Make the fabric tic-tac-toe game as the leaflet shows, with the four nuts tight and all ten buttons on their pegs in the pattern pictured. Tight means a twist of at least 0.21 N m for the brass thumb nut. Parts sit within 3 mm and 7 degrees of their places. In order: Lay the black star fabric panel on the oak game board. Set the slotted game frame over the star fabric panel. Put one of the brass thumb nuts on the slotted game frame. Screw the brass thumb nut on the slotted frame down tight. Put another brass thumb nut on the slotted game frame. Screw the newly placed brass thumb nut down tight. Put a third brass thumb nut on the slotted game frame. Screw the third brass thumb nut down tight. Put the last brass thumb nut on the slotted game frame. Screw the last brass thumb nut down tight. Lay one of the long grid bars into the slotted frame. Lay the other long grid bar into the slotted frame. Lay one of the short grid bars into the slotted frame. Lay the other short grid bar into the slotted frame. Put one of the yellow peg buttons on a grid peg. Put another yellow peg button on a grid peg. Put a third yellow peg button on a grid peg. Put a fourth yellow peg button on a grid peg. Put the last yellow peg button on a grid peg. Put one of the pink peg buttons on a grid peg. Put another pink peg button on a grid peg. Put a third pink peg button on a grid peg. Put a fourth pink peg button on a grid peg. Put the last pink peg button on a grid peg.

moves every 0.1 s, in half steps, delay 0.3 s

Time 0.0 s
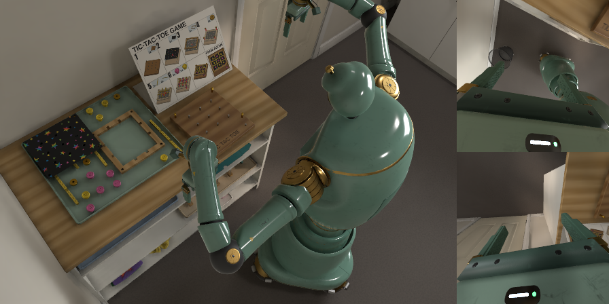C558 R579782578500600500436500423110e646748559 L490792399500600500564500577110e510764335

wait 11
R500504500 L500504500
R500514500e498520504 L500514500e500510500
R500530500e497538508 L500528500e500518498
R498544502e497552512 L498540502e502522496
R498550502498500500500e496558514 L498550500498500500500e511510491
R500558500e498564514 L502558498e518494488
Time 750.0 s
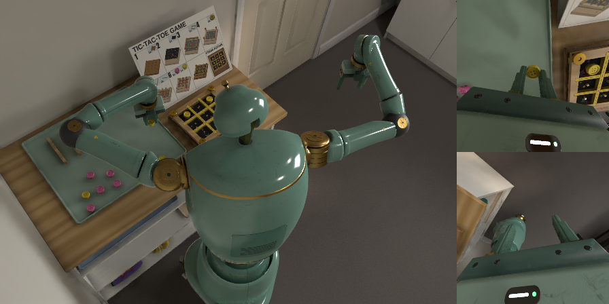C558 R631800517500600500600500506075e657778458 L441827486497600507595501532026e393763428

L599496514500512498500
L593498531498510498500
L580500540500508498500
L566500540500508498500
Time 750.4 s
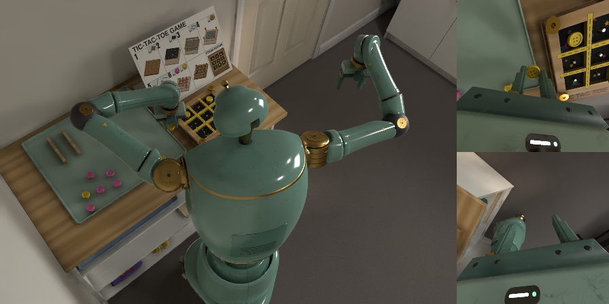C558 R631800517500600500600500506075e657779458 L461827483497600507598501522026e400757440

L552498534
L535504526500504498500
L522510517
L513514510
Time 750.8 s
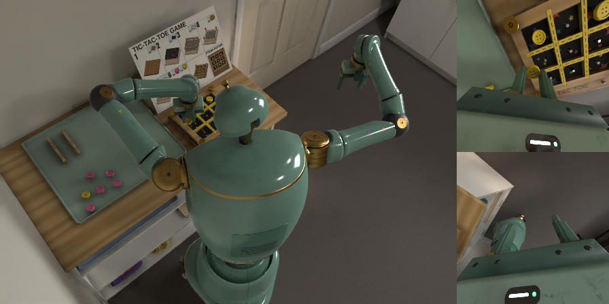C558 R631800517500600500600500506075e657779458 L476826491498600507599501516026e413754455

L507516505
L504518502
L500518500
L500516498
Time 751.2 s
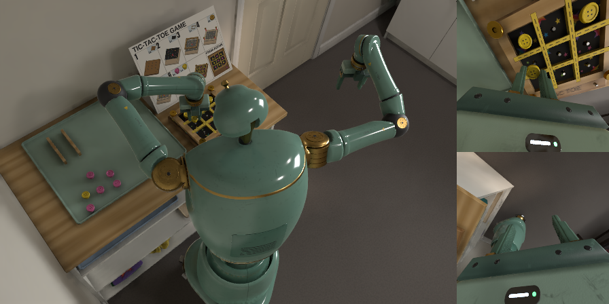C558 R631800517500600500600500506075e657779458 L481829494499600507599500515026e418755460

L500514498
hold
hold
hold
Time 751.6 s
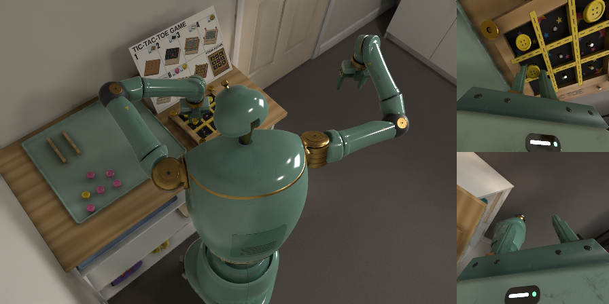C558 R631800517500600500600500506075e657779458 L481833494499600507599500515026e418757462

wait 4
L500500500
L498500502
L498500502
L500498502
L500500502
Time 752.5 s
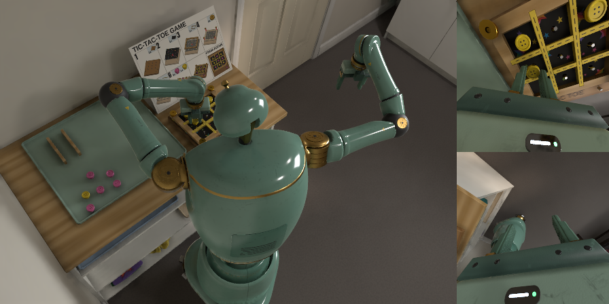C558 R631800517500600500600500506075e657779458 L481833494499600507599500515026e419758462

hold
L500502500
L500502500
L500504498
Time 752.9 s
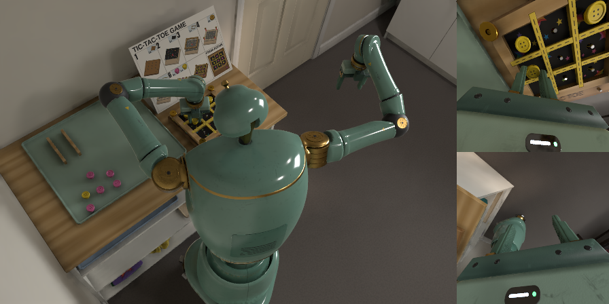C558 R631800517500600500600500506075e657779458 L481833495499600507599500515026e419758462

L500504498
L502504498
L502506498
L500500500
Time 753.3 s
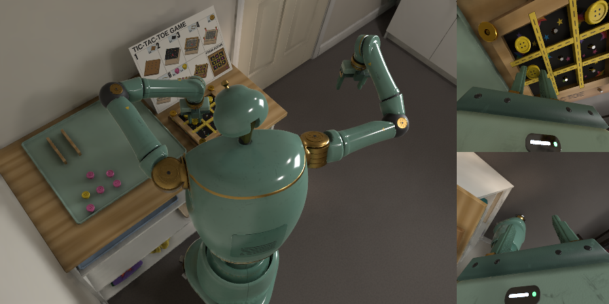C558 R631800517500600500600500506075e657779458 L481834495499600507599500515026e419758462

hold
hold
L500500498
hold
